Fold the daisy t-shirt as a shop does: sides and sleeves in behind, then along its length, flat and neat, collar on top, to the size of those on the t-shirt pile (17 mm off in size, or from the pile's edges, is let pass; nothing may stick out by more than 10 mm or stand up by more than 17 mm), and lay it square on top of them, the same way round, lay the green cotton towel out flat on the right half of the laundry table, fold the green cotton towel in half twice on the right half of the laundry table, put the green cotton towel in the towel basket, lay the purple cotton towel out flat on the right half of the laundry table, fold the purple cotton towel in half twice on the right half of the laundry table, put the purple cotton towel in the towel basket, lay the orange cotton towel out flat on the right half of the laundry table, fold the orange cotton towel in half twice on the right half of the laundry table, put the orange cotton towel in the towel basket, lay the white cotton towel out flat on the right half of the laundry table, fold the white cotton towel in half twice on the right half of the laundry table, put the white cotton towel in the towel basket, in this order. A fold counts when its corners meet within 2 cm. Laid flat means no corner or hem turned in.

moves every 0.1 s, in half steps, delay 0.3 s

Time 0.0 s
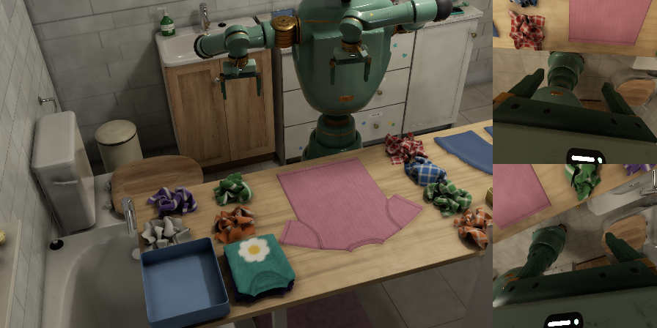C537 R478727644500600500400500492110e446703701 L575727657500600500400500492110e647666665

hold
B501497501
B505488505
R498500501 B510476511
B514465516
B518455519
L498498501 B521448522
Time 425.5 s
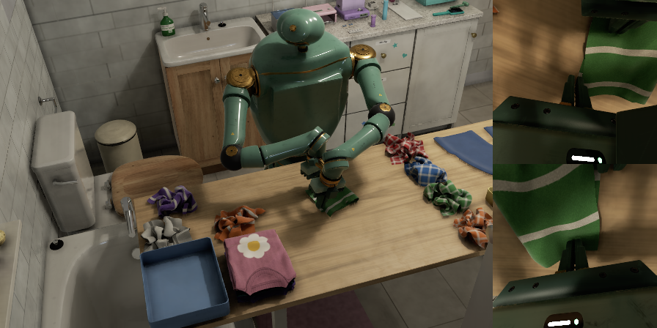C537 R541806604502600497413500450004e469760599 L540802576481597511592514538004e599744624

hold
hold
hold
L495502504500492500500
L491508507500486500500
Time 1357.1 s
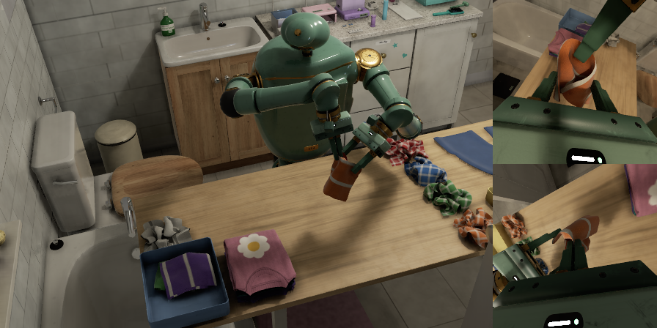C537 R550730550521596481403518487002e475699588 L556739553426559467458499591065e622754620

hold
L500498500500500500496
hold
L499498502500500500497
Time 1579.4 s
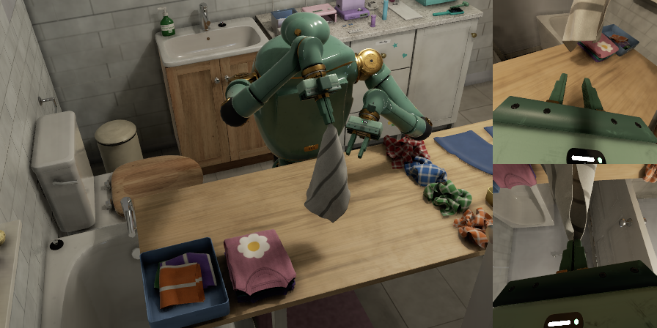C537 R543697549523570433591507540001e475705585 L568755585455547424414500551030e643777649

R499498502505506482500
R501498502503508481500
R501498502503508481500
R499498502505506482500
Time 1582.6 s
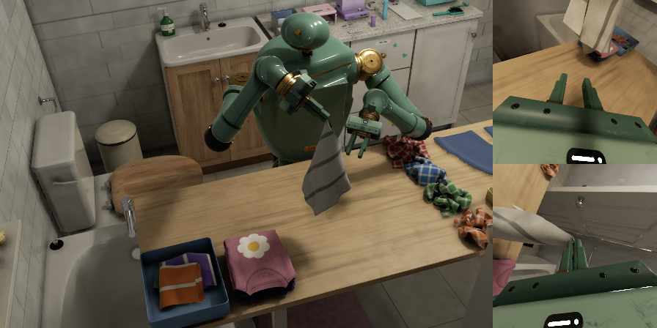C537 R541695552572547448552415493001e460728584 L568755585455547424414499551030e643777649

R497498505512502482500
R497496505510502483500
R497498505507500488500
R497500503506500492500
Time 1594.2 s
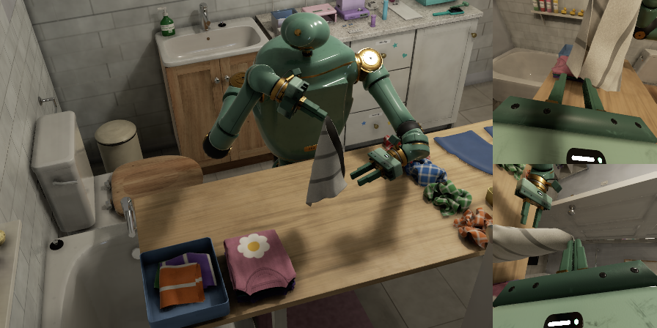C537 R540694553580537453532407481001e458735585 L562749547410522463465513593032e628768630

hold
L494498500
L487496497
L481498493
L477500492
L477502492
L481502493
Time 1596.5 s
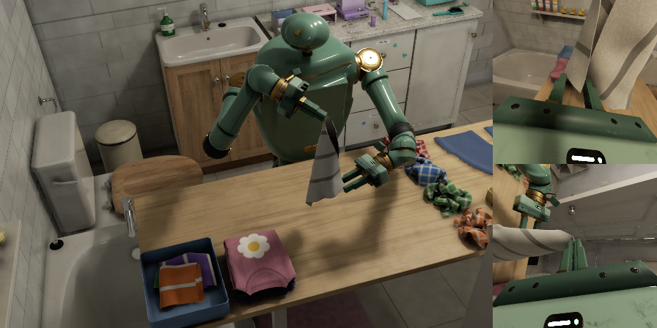C537 R540694553580537453532407481001e458735585 L551750542410522463465513593032e619767626

hold
hold
hold
hold
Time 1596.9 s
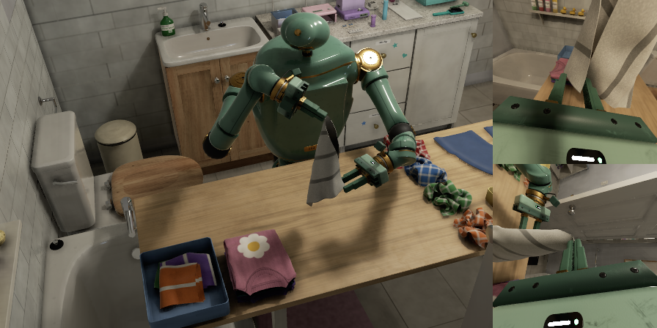C537 R540694553580537453532407481001e458735585 L551750542410522463465513593032e619767626

hold
hold
hold
hold
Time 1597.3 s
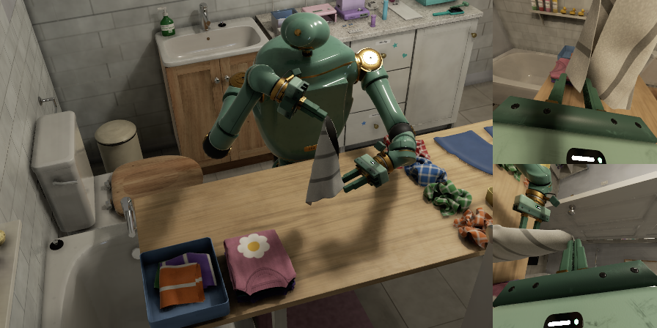C537 R540694553580537453532407481001e458735585 L551750542410522463465513593032e619767626

hold
L499500502500500500495
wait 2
L501498502500500500495
hold
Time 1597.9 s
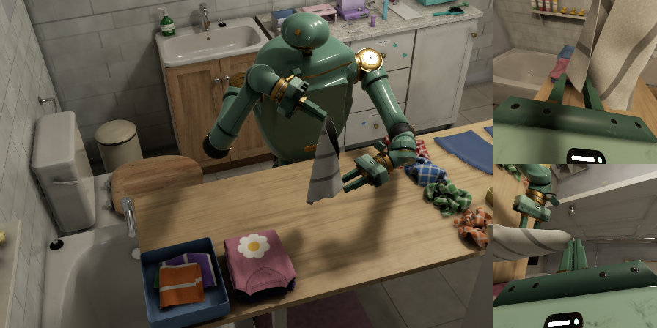C537 R540694553580537453532407481001e458735585 L551750542410522463465513593030e619767626

L501498502500500500495
hold
L499500502500500500495
hold
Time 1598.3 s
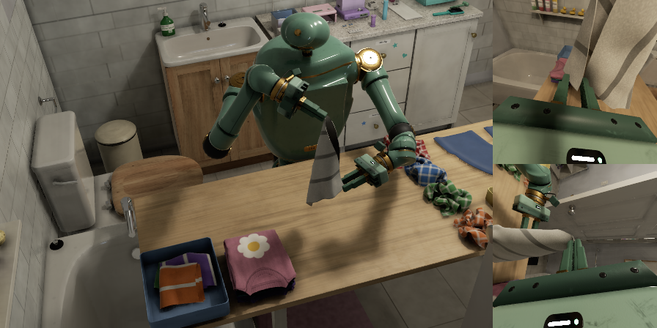C537 R540694553580537453532407481001e458735585 L551750542410522463465513593022e620767626

L500498500500500500497
L500498500
L501498502500500500497
hold
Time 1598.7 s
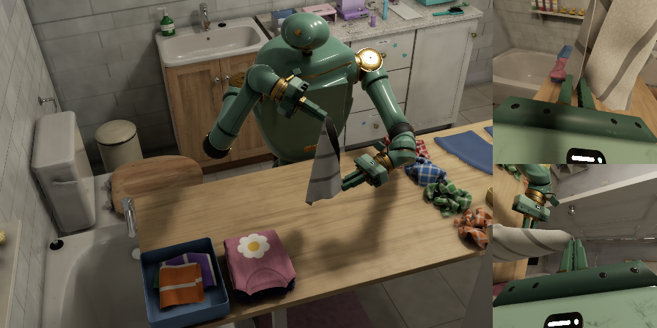C537 R540694553580537453532407481001e458735585 L551751542410522463465513593012e620768626

L501500502500500500497
hold
hold
L498498501500500500505
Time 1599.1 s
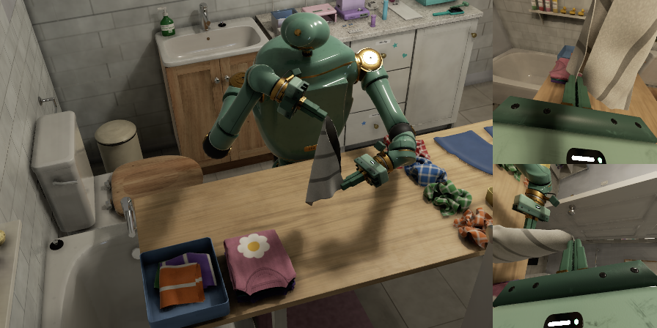C537 R540694553580537453532407481001e458735585 L551750542410522463465513593002e620767626

hold
hold
L501498502
hold
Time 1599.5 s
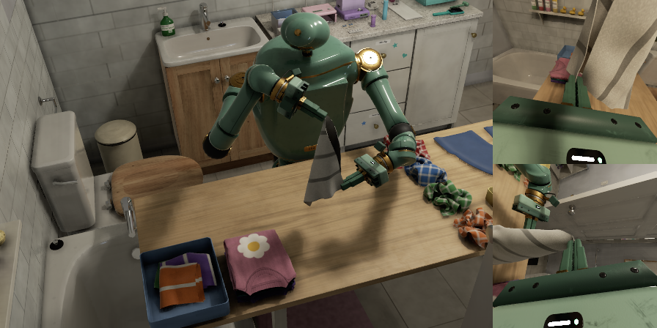C537 R540694553580537453532407481001e458735585 L551751542410522463465513593002e620767626

hold
hold
hold
R498502499495498505500 L504500501499498496500
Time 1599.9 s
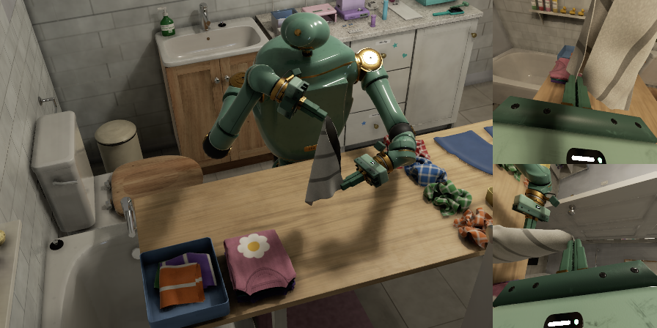C537 R540694553580537453532407481001e458735585 L551750542410522463465513593002e620767626

R495506497489496511500 L510500499497498490500
R494510493482492517500 L513496496496496487500
R493510490477490521500 L515496496495496483500
R493512490475490523500 L520496497495496481500
R493512491475490523500 L520496497495496483500
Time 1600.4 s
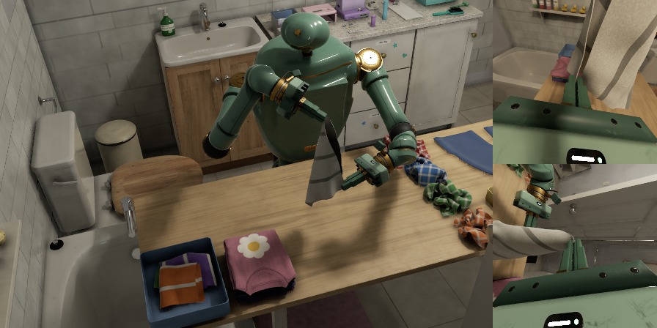C537 R539695552579539453536408485001e458735585 L552751542411525462465514592002e620767626

R493514491475490523500 L518496497495496483500
R492516492475490523500 L520494497495494481500
R493516490475490523500e506508498 L520492497495494481500
R493516490475490523500 L520492497495496481500
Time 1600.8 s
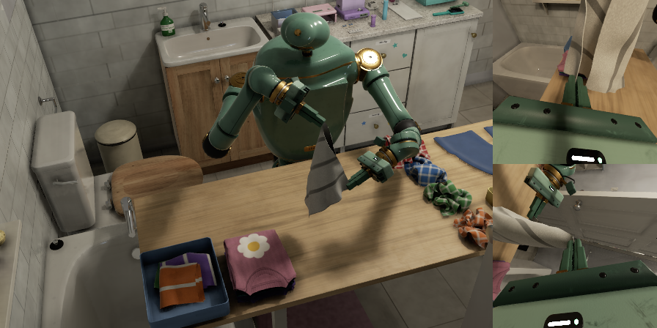C537 R538698550576544452551414503001e458735585 L556750541416534458464522591002e624763625

R497518490477492523500 L522494496495496481500
R497518490475490523500 L520492497495496481500
R495516491475488523500 L520492498495496481500
R494516487477488523500 L522492496495496481500
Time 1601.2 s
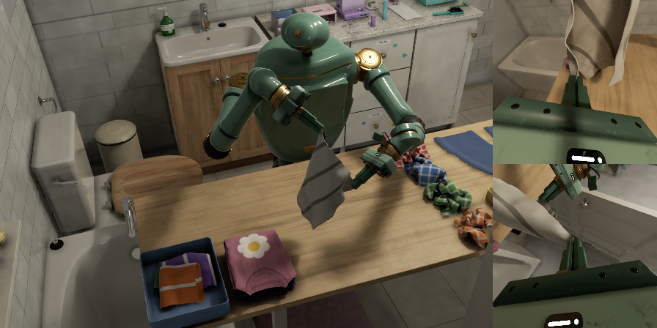C537 R536702547572548449565427522001e458736585 L560749540423544454465531588002e627759624

R494516487479488522500 L524492495495494481500
R494516487480486524500 L524490495494494479500
R493518490478486525500 L524486495494496479500
R493518490478486525500 L526484495494496479500
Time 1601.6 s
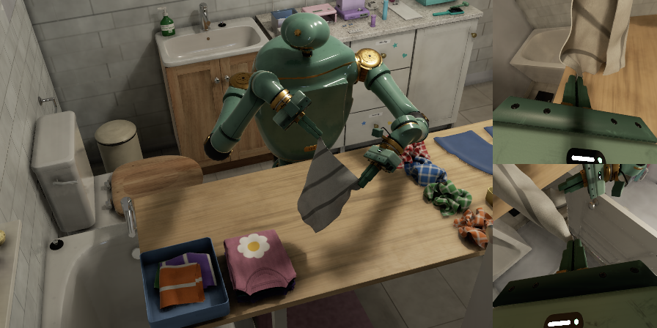C537 R535706545567551446573445539001e459737585 L565748539431552450467539586002e629755624

R494518487479486522500 L526484497494494479500
R496520487480486524500e510512499 L526482497494494479500
R499520488480486524500e513516501 L525484499494494479500
R499520488478486525500 L525484499494494479500
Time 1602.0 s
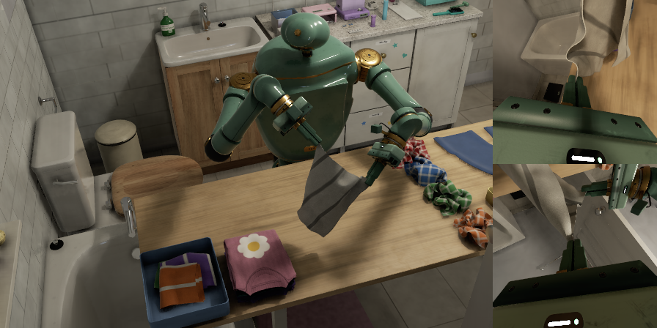C537 R534710542563554445577466554001e459739585 L570745537442560445471548583002e631749623

R500522492480486524500 L525482499494494479500e501482496
R501522496480486524500 L525482499496496478500
R502522493480484524500 L525484499496496478500
R504522493482482524500 L525482499494494477500
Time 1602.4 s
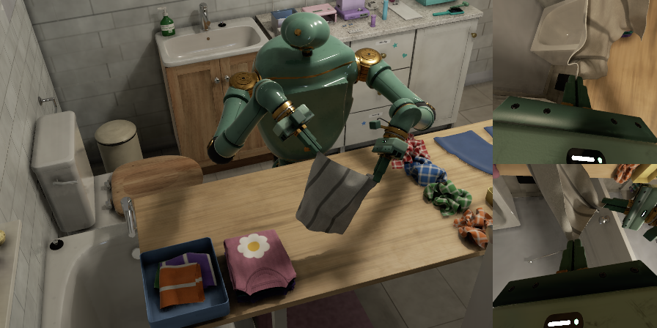C537 R534714539559557443574489566001e461741585 L575742537454565440475556579002e633744623

R504526493484482523500 L525482499494494477500
R504528493482482524500 L525482499494494479500
R504526493482482524500 L525484499494494479500
R502526493482482524500 L525482499494494479500
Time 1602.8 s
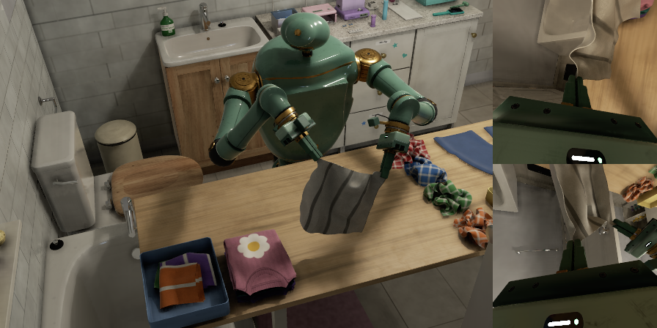C537 R534719537556559441566512574001e462744585 L581739536467569436482562576002e633740622

R500526492482484524500 L525480501494496479500
R500528492484484523500 L523478502494496479500
R501522496487486520500 L517484501495496483500
R499516498491490513500e505512503 L511490501496496487500
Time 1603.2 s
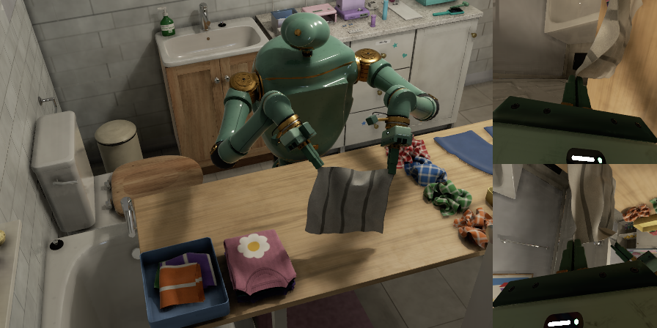C537 R535725535553561441551532579001e463747586 L586735536481570431489568572002e634736622

R498508501496496507500
hold
R501498502498500501500 L501498502
hold
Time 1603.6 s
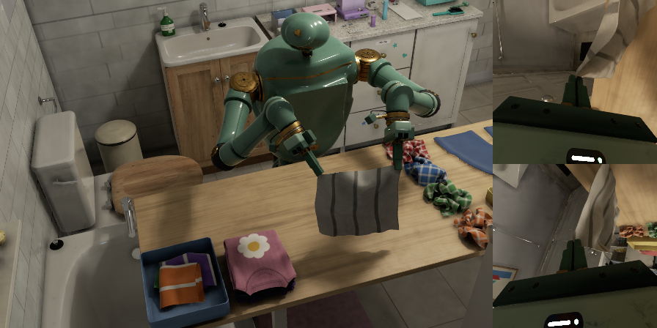C537 R535731534550563440537547580001e463750587 L590732535492569428496572570002e635732622

hold
hold
hold
hold
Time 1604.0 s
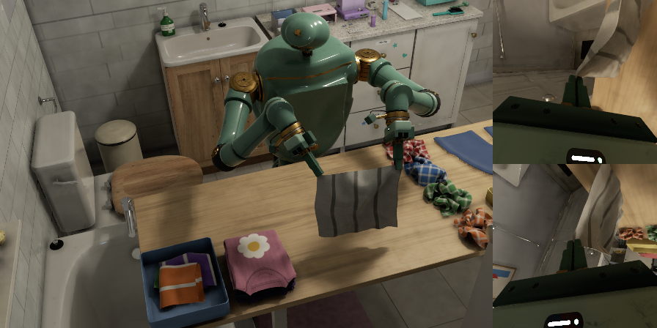C537 R535731534549563440537548580001e463750587 L590732536493569428496572570002e635732622

hold
hold
hold
hold
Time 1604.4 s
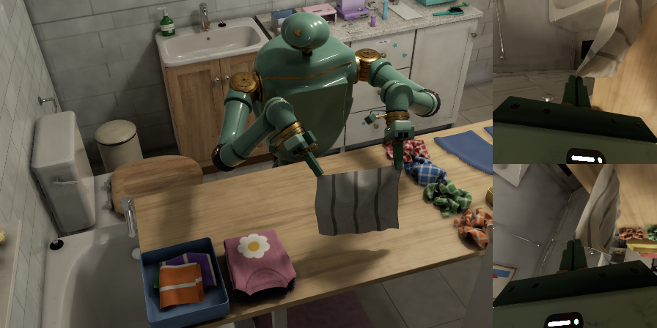C537 R535731534549563440537548580001e463750587 L590732536493569428496572570002e635732622

hold
hold
hold
hold
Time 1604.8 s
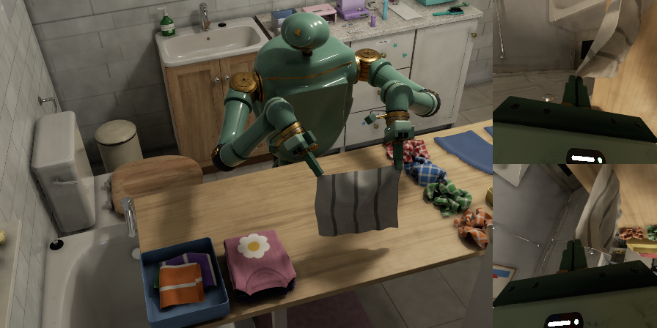C537 R535731534549563440537548580001e463750587 L590732536493569428496572570002e635732622

hold
hold
hold
hold
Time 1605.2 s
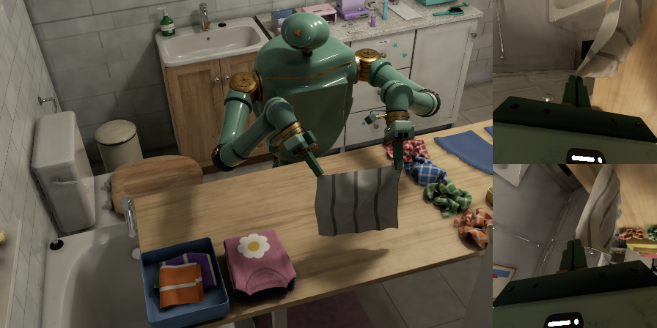C537 R535731534549563440537548580001e463750587 L590732536493569428496572570002e635732622

hold
hold
R493504498 L495502495
R485510492 L490506488500502500500
